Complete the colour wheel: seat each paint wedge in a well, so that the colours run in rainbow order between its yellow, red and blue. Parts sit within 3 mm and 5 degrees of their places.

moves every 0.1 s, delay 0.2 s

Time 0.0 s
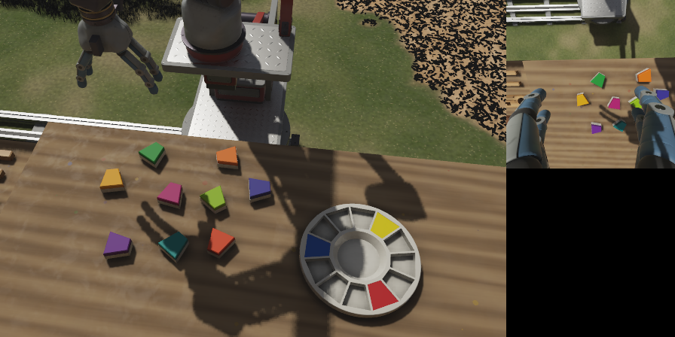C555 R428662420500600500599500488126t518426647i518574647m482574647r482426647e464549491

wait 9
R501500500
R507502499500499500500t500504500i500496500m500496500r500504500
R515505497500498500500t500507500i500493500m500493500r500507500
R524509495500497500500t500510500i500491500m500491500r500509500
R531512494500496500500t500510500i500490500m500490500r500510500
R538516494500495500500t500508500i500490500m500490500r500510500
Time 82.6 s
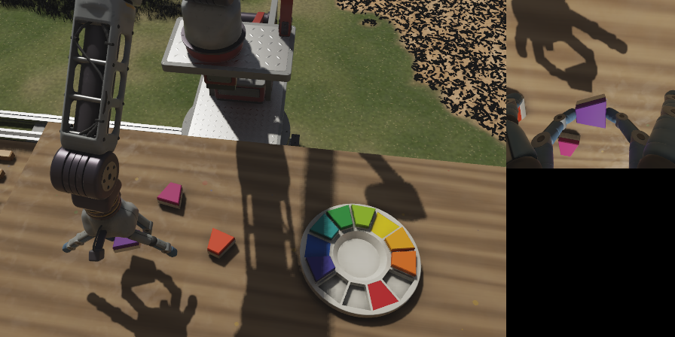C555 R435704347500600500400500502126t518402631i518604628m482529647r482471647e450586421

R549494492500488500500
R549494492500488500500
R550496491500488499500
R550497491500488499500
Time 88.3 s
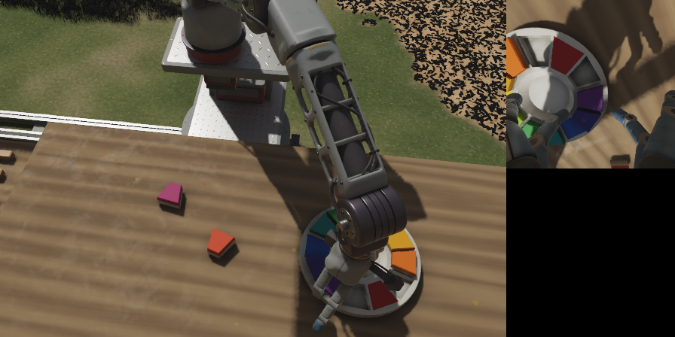C555 R536704330500600500435500424126t518402631i518604628m482543646r482457647e504607412

R459496526501495500500
R460497527501495500500
R460498526500494501500
R459499526500494501500
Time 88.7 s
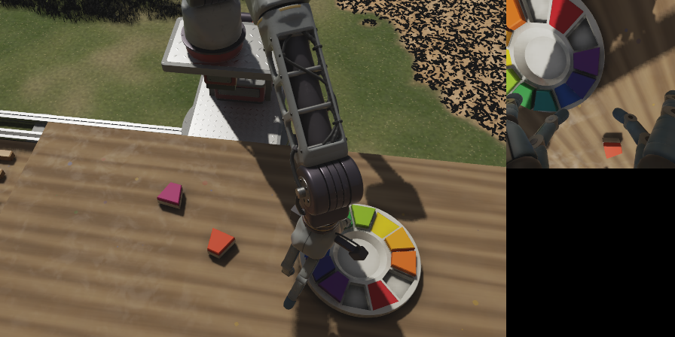C555 R521700340500600499441500419126t518402631i518604628m482543646r482457647e495592419

R459500526501494500500
R459501525501495500500
R460501525500495500500
R461502526500495501500
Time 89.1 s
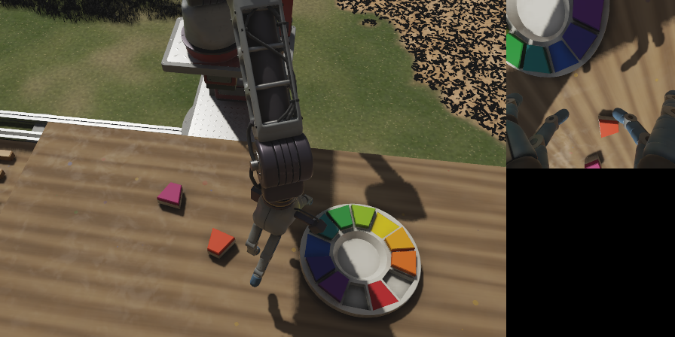C555 R504700351500600500448500415126t518402631i518604628m482543646r482457647e487581425

R460502527500494500500
R459504526501494500500
R459504525501495500500
R460505525500495501500
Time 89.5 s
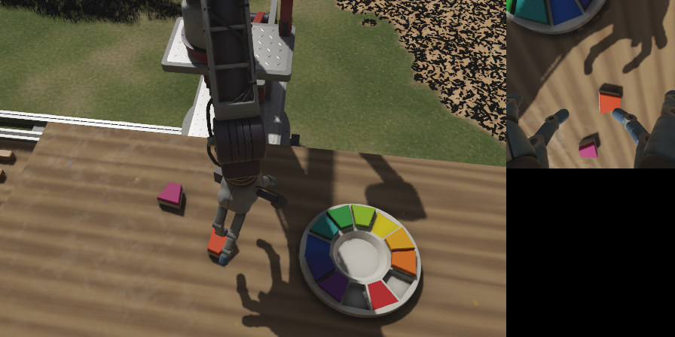C555 R488701362500600499455500411126t518402631i518604628m482543646r482457647e478574431

R460505526500494501500
R459506526500494501500
R460507525500495500500
R465508523500495500500
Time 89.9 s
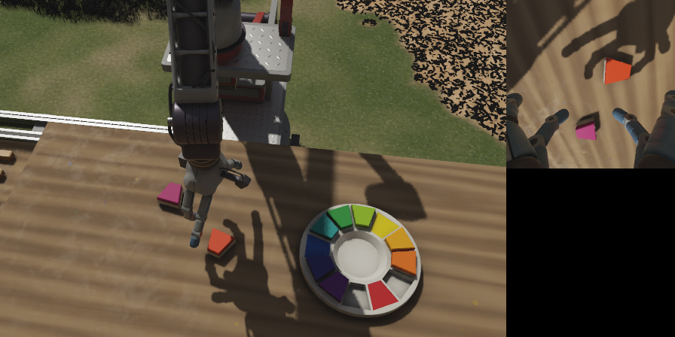C555 R471703372500600499462500408126t518402631i518604628m482543646r482457647e470570436

R472509519501496500500
R481510513501497501500
R488511508
R495508504
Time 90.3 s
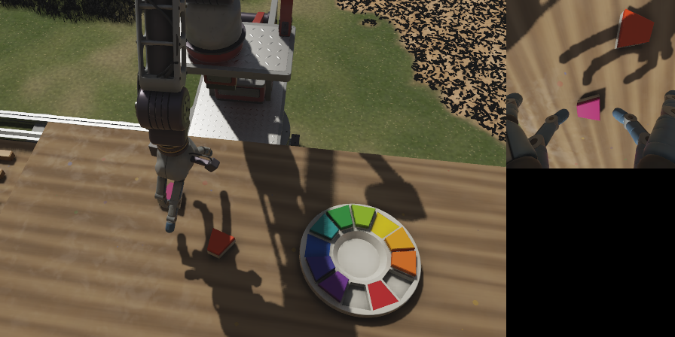C555 R457706382501600500468500405126t518402631i518604628m482543646r482457647e462568439

R498503501500500500500
hold
hold
R501502499
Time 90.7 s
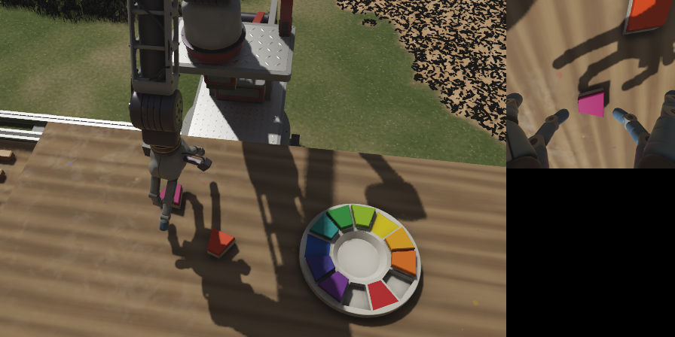C555 R454709384500600500470500405126t518402631i518604628m482543646r482457647e461569438

R501505499
R501508499
R501510500
R501511500
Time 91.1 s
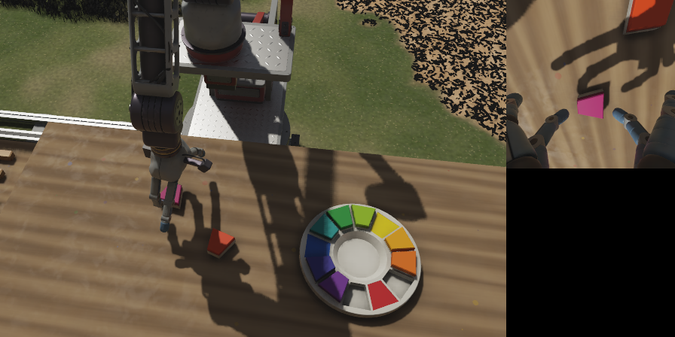C555 R454710384500600500470500405126t518402631i518604628m482543646r482457647e461570437

R501510500
R501507500
R500505500
R500503500
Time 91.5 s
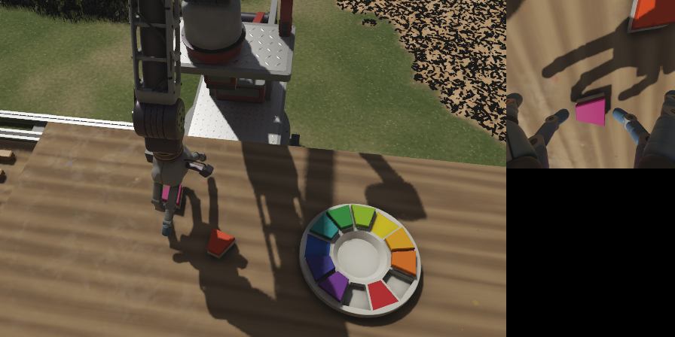C555 R454714384500600500470500405126t518402631i518604628m482543646r482457647e461572434

hold
hold
hold
Rm500488500r500513500
hold
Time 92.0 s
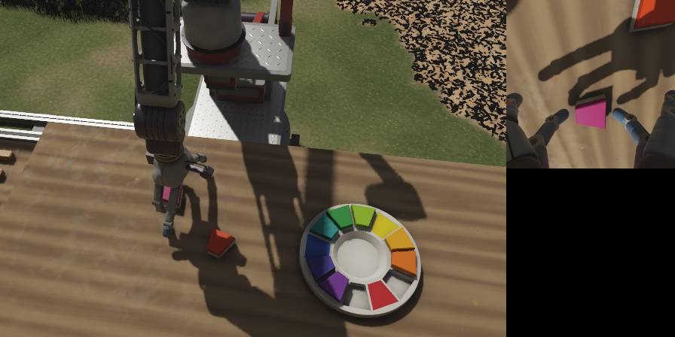C555 R454715384500600500470500405126t518402631i518604628m482543646r482457647e460573433

Rm500489500r500513499
Rm500490500r500510499
hold
Rm500489499r500511499
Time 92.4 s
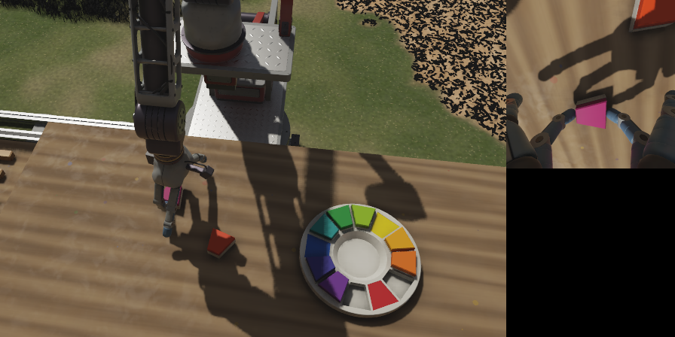C555 R454715384500600500470500405126t518402631i518604628m482531647r482470647e460573433

Rm500488499
Rm500487498r500512498
Rm500486497r500514497
Rm500485496r500515496
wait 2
R500493500
R502484499
R509476495
R517473490
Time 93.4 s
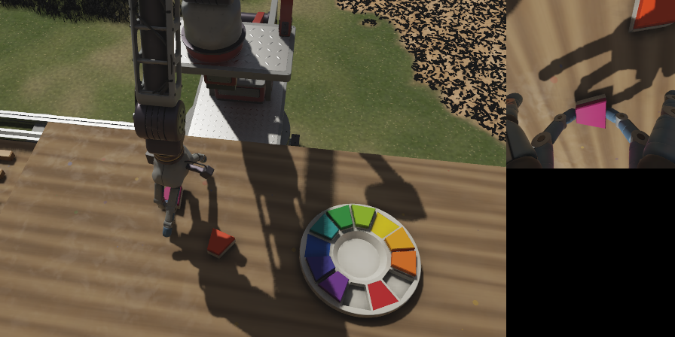C555 R454715384500600500470500405126t518402631i518604628m482529648r482471647e461572434

R527476484500499500500
R536481479
R541487476500499500500
R541491475500499500500
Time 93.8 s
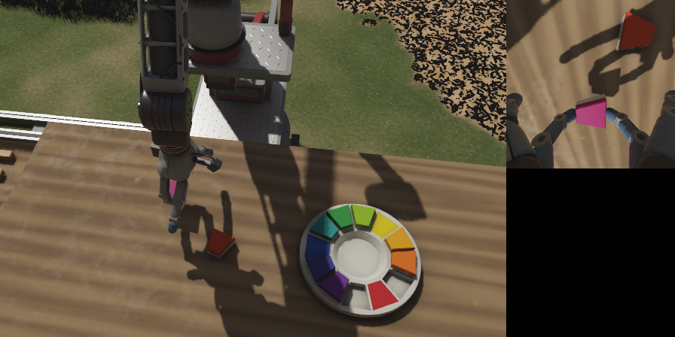C555 R461704380500600500470500405126t518402631i518604628m482529648r482471647e465568439

R541494474500498500500
R542494474
R542495475500499499500
R542497475500498499500
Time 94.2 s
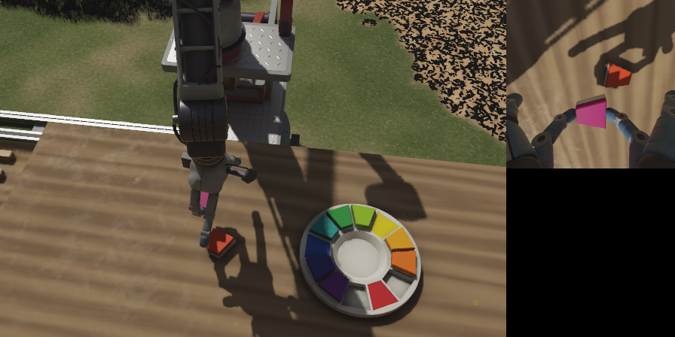C555 R477700370499600500472500404126t518402631i518604628m482529648r482471647e473570436

R542499475
R542499475
R542499474500499500500
R542500474500498500500
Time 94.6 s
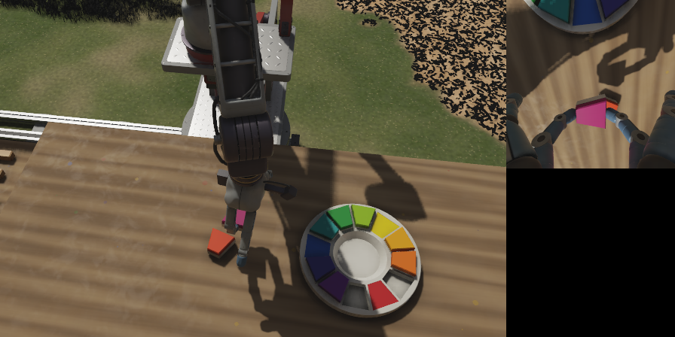C555 R495699359500600500474500403126t518402631i518604628m482529648r482471647e482576430

R542501475
R542501475499498499500
R542501475
R542501475
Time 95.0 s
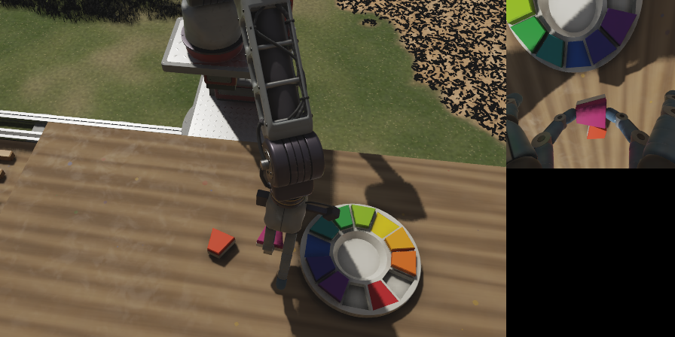C555 R512699349499600501476501403126t518402631i518604628m482529648r482471647e491584424

R542503475500499500500
R542504475500498500500
R542505475
R541506475499498500500
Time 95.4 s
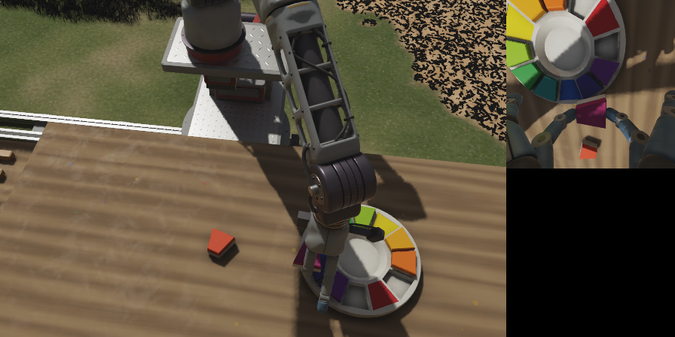C555 R529699338500600500477500403126t518402631i518604628m482529648r482471647e500595418

R536510478
R529512482
R518514489
R510514494500499499500
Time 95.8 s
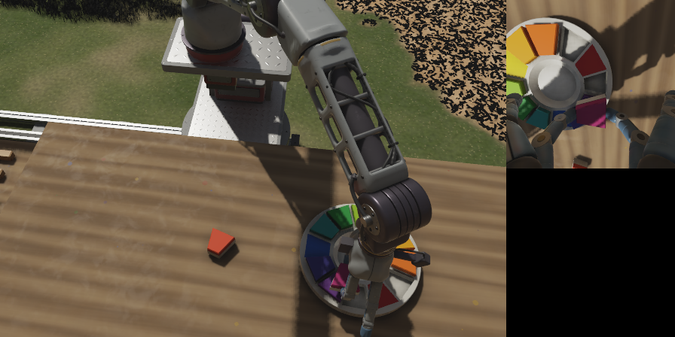C555 R546702328499600500480500402126t518402631i518604628m482529648r482471647e509613411

R504509498
hold
hold
hold
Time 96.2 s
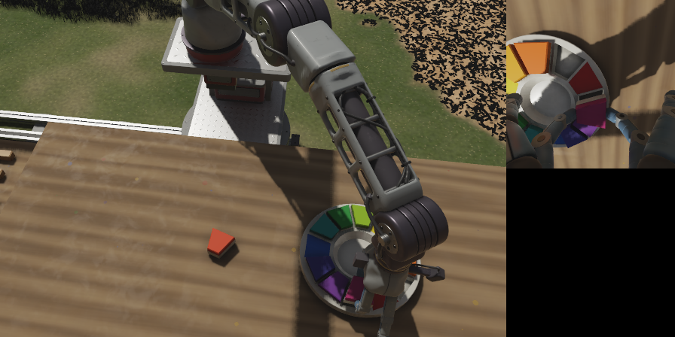C555 R551707325500600500481500402126t518402631i518604628m482529648r482471647e512623408

R500501499
R501503499
R501505499500501500500
R501506500
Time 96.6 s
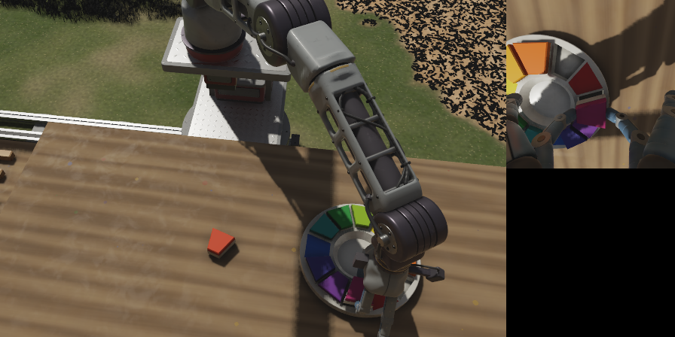C555 R551707325500600500481500402126t518402631i518604628m482529648r482471647e512623408

R500506501
R500506501
R500505501
R500506500
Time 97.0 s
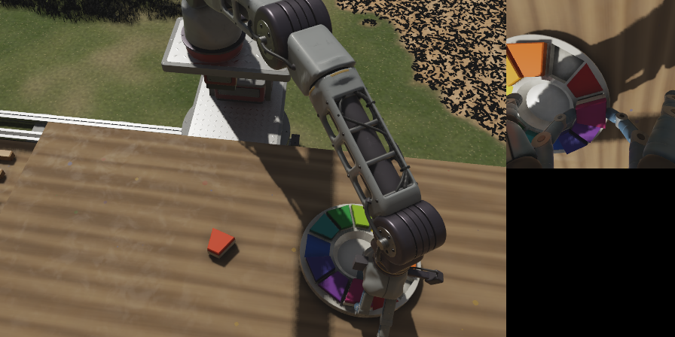C555 R551710325500600500480500402126t518402631i518604628m482529648r482471647e512624408

R500505500
R500505499
R500503500
R500502500
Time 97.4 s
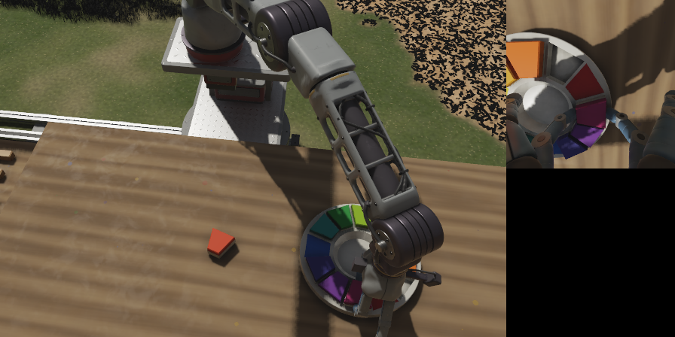C555 R551712325500600500480500402126t518402631i518604628m482529648r482471647e512625408

hold
hold
Rm500513500r500487500
Rm500515501r500485501
Rm500516501r500485501
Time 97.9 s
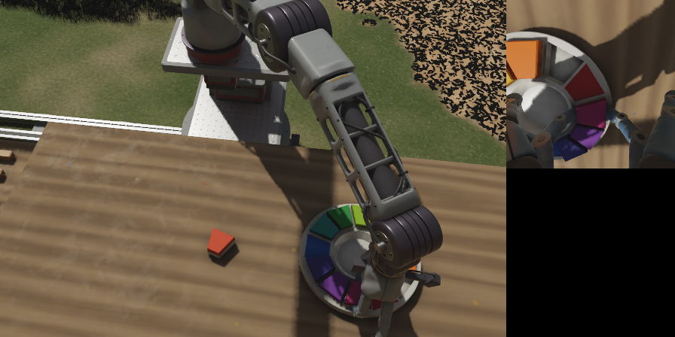C555 R551713325500600500480500402126t518402631i518604628m482529648r482471647e512626408

Rm500510499r500489499
Rm500502499r500497499
R500501500m500498499r500501499
Rm500497499r500503499
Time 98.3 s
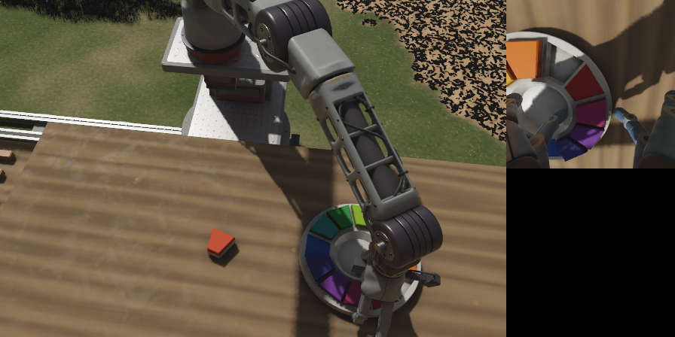C555 R551713325500600500480500402126t518402631i518604628m482546648r482455648e512626408

hold
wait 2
R500492500
R498483501
R491474503500501500500
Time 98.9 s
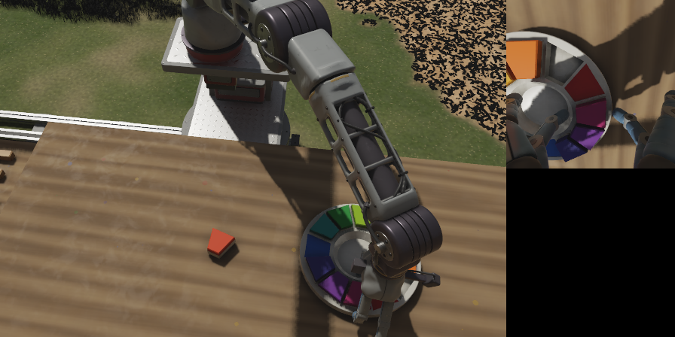C555 R551713325500600500480500402126t518402631i518604628m482542647r482457647e512626408

R481473507500502500500
R469477512500503500500
R459485516500504500500
R454493518500505500500
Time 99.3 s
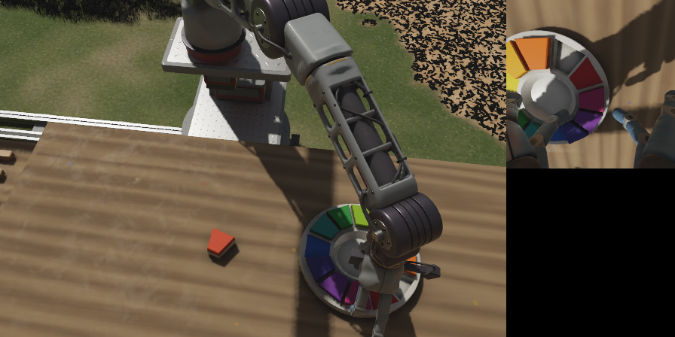C555 R548704327500600500479500402126t518402631i518604628m482542647r482457647e510617410

R453496519500505500500
R454499520501504501500
R453500519501504501500
R453502518500505500500
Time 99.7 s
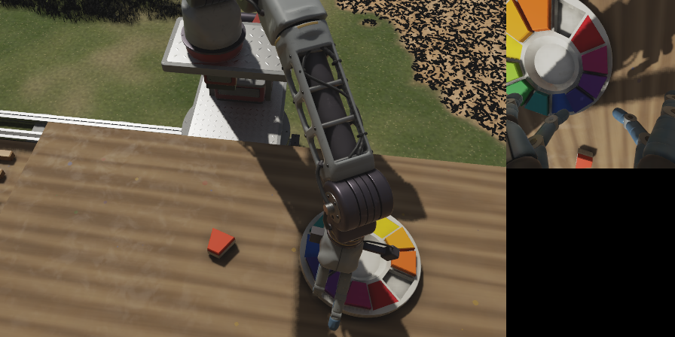C555 R530700334501600499472500404126t518402631i518604628m482542647r482457647e500599415

R453503517500505500500
R453504517500505500500
R453506517500505501500
R453506518500505501500
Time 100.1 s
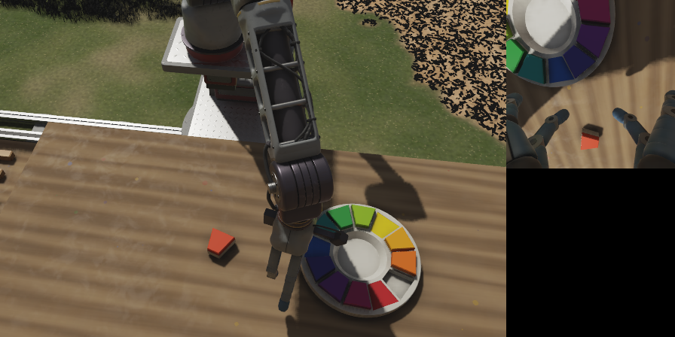C555 R511701341501600500466500406126t518402631i518604628m482542647r482457647e490589420

R455508517501504500500
R460509515501504500500
R467512512500503500500
R478512509500502501500
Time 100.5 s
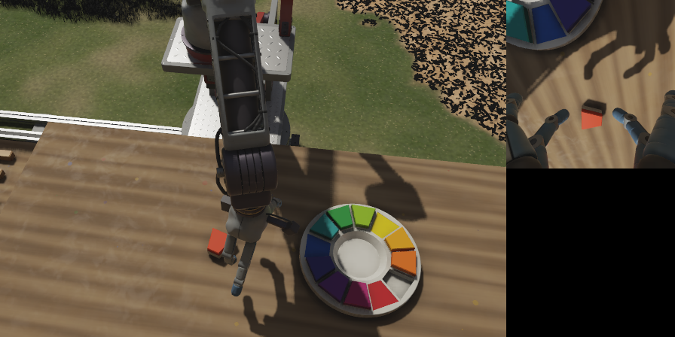C555 R492703349500600500460500408126t518402631i518604628m482542647r482457647e480583423

R487512505
R495508502
R498503500
R500500500
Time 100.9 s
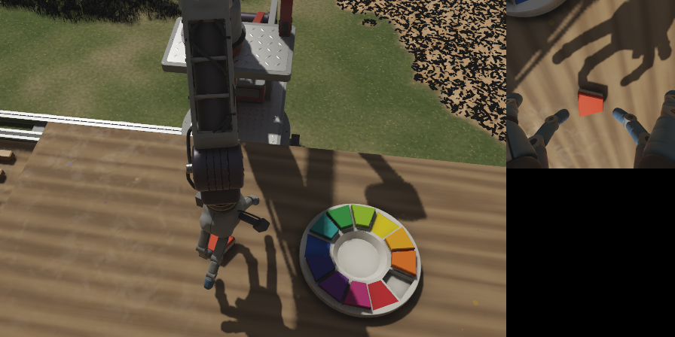C555 R482708353500600500457500410126t518402631i518604628m482542647r482457647e476583423

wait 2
R501502500500501500500
R501505500
R501508499
R501510500
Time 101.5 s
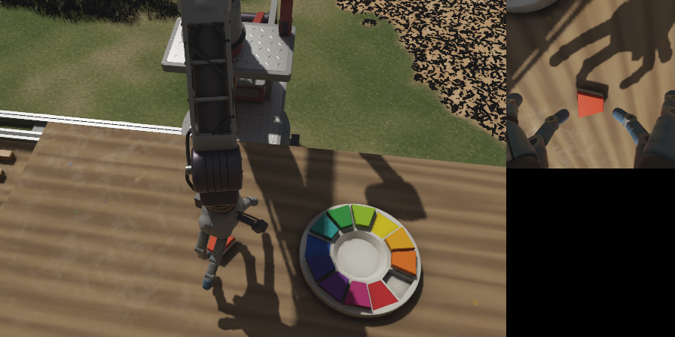C555 R481709353500600500457500410126t518402631i518604628m482542647r482457647e475583422

R501511500
R501510500
R500508499
R500505500
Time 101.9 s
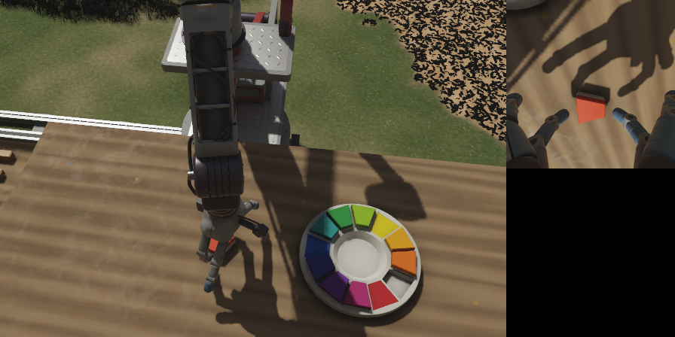C555 R482713353500600500456500410126t518402631i518604628m482542647r482457647e476585420

R500503500
hold
hold
hold
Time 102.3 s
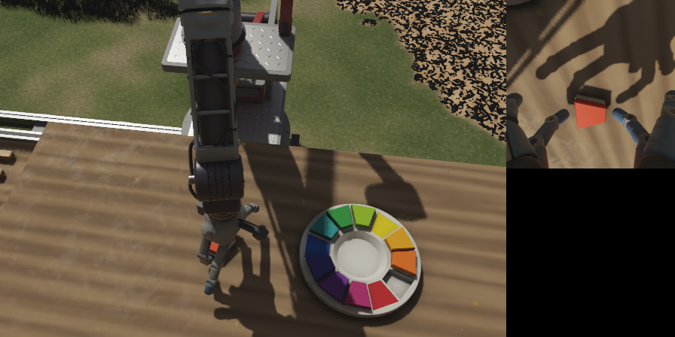C555 R482715352500600500456500410126t518402631i518604628m482542647r482457647e476586419

Rm500490500r500508500
Rm500488500r500512500
Rm500488500r500512500
Rm500489500r500511500
Rr500508500
